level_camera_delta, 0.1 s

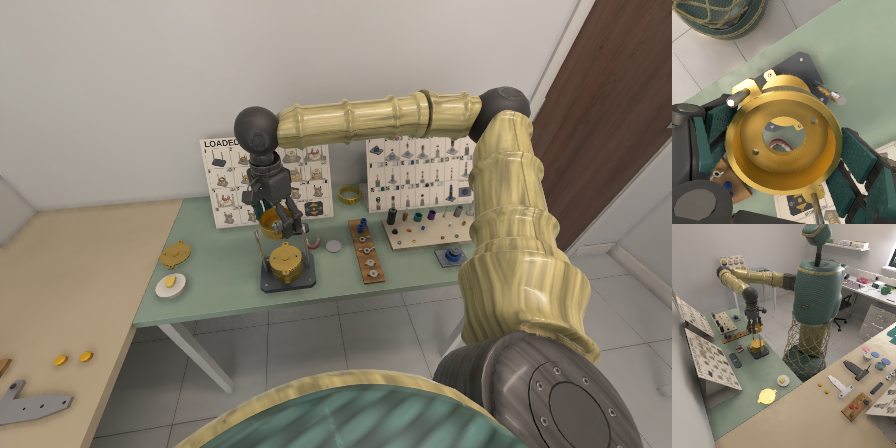R -143 452 478, 1 100 0, -78 1 62, 90. Base. Head -33 44. Camera 1450, 0 70 72, 100 0 0

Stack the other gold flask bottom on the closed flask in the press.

R498548499500500501490 B500500500 E501500
